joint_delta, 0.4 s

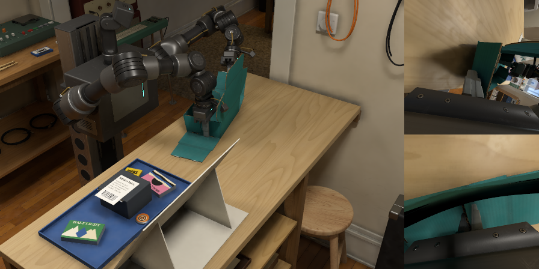R joints 130 -1 -114 86 -67 39 166, 523 -11 865, 6 2 -100, 20 -98 0, 2. L joints 142 74 -113 128 -52 31 0, 432 285 920, 31 -65 -70, 14 -69 71, 0. Torso joints 456. Base. Camera 1380 -1245 1879, -48 67 -56, 82 57 -1

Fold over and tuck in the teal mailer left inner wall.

R491497495500505493497498 L516446494491537496555500 T499 B500500500
